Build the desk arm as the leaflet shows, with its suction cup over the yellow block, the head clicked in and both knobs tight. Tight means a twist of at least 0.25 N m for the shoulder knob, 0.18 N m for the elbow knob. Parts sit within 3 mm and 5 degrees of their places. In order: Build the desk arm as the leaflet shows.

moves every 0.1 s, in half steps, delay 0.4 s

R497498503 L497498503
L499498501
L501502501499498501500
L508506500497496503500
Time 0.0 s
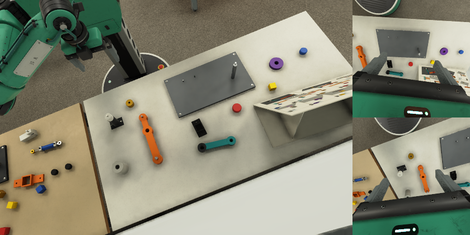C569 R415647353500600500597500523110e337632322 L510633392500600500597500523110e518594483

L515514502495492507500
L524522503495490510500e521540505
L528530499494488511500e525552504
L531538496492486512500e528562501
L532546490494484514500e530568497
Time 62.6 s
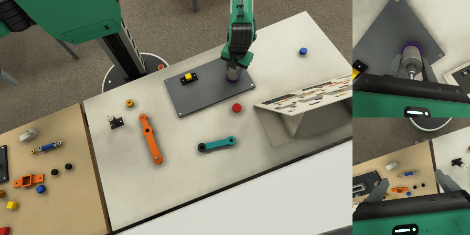C569 R325647337500600500597500523110e240624357 L532708374500600499585500447046e536644467

hold
hold
hold
L499498501500500500516
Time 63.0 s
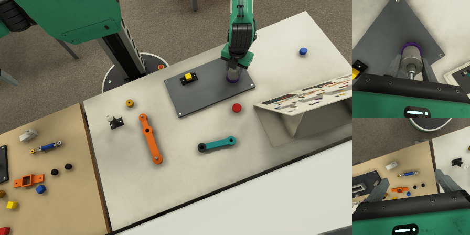C569 R325647337500600500597500523110e240624357 L532708374500600499585500447046e536644467

hold
hold
hold
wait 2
L500494503
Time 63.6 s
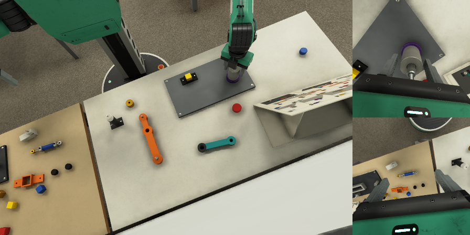C569 R325647337500600500597500523110e240624357 L532708374500600499585500447062e536644467

L500488503
L499480501
L497472503
L497462503
L499452501
L499442501
L500432500
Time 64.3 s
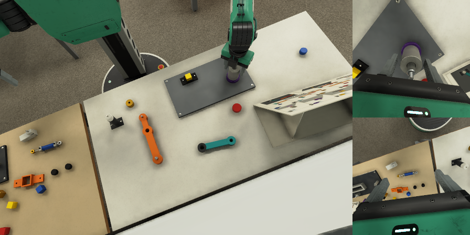C569 R325647337500600500597500523110e240624357 L532706374500600499585500447062e536643467

L496424498500498500500
L486420494500496500500
L464438478500490500500
L441460462500486500500
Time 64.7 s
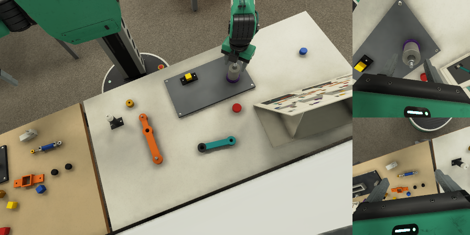C569 R325647337500600500597500523110e240624357 L532695374500600499585500447062e536643467

L425482449501484499500
L419496444500480500500
L418502445500478500500e503496419
Re500498500 L419504446501480501497e498494421
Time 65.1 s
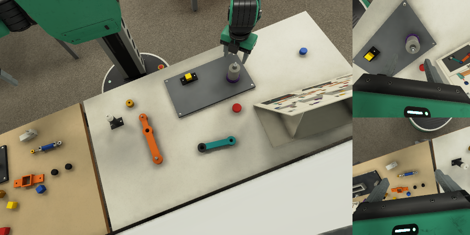C569 R325646337500600500597500523110e240624357 L527681371500600499587499452062e537642461

L418504448500480500500
L419504449499478501500
L415500445499478501500
L415502445499480501500
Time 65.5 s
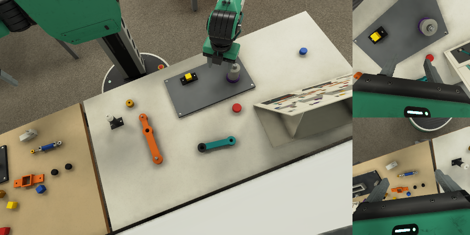C569 R325646337500600500597500523110e240624357 L511680359501600500594499465062e538642444

L416502443500480500500
L421504445500478500497e475494412
L419506446500478500500
L421508448499480501500
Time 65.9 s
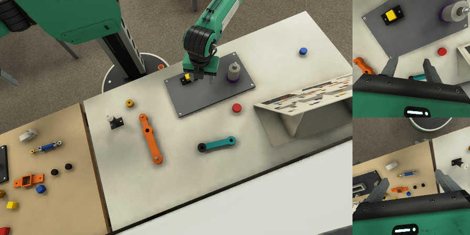C569 R325647337500600500597500523110e240624357 L494681347500600500598500479059e536642426

L422514446499480501500
L423520445499478501500
L425528444500478500500
L428532444500480500497e452508423
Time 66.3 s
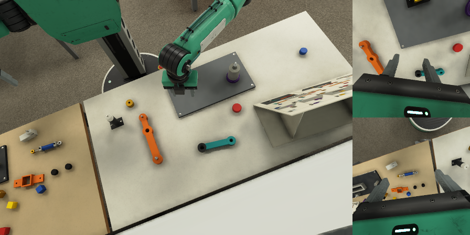C569 R325647337500600500597500523110e240624357 L477683335500600500600500495056e530641408

L429534445499480501500
L432536448497480500500
L434538451497480500500
L441540456499480501500
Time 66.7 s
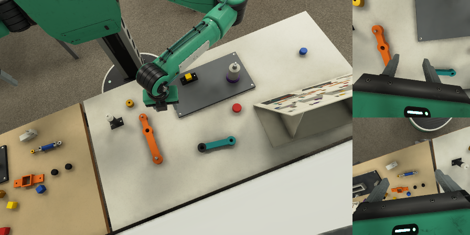C569 R325647337500600500597500523110e240624357 L461688323500600501599500511054e520643391

L454546467499480501500
L464552478500484500500
L481554491500490500500e480524483
L493548498499494501500e494516497
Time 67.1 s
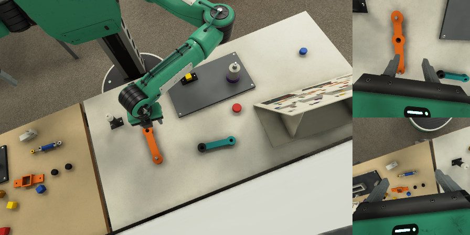C569 R325647337500600500597500523110e240624357 L446696312500600500597500525053e509647378

L501540501e499518501
L503530503
L501520501
L503514500
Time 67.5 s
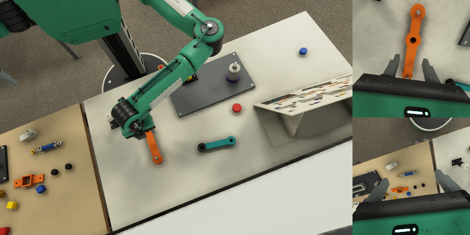C569 R325647337500600500597500523110e240624357 L440707307500600501594500535053e505652374

hold
hold
hold
hold
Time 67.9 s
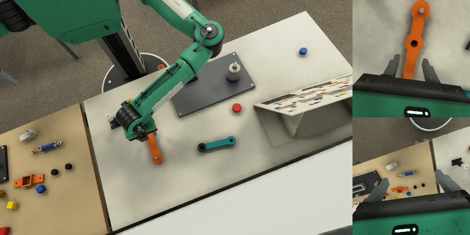C569 R325647337500600500597500523110e240624357 L440713307500600500593500536053e505655375

hold
L503498503
L504500504
hold
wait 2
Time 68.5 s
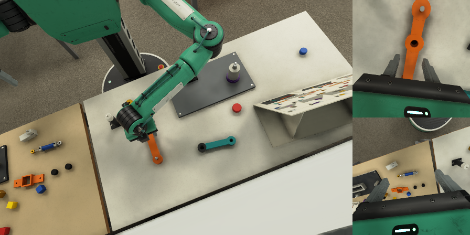C569 R325647337500600500597500523110e240624357 L440714307500600500593500536053e505655375

L501504501
L503510500
L500518500
L500524500
L500526500
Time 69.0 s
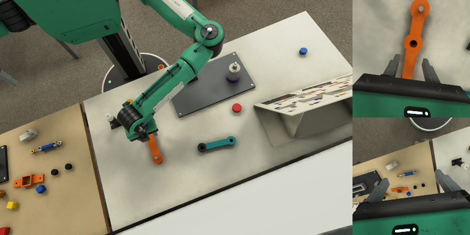C569 R325647337500600500597500523110e240624357 L441714307500600500593500536053e505655375

L501526501
L500520503
L500516503
hold
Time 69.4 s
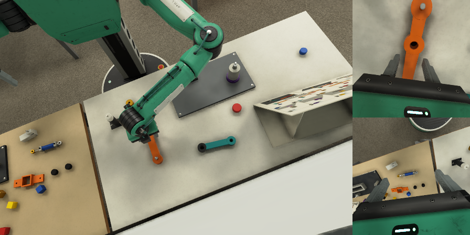C569 R325647337500600500597500523110e240624357 L441719307500600500593500536053e505657375

hold
hold
L501498501499500499460
L501498501500498500460
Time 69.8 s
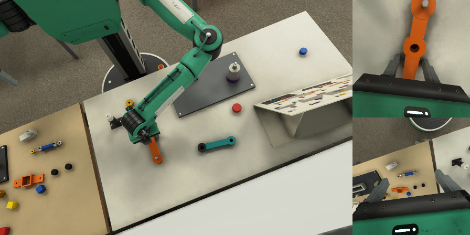C569 R325647337500600500597500523110e240624357 L441723307500600500593500536053e504659375

L501498501500500500460
L501498501500500500490
L500498503500500500490
L500498503500500500490
hold
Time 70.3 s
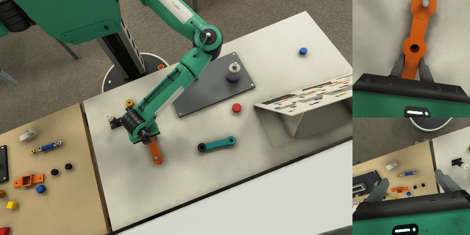C569 R325647337500600500597500523110e240624357 L441723307500600500593500536030e504659375

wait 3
L501494501
L501488501
L501476501
L500466503
L499454501e503474497
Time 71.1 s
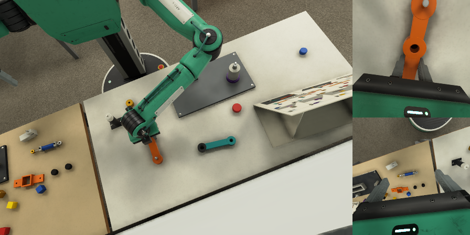C569 R325647337500600500597500523110e240624357 L441723307500600500593500536029e504659375

L499446501
L500436503500506500500
L501428504500514500500
L511418509500522500500
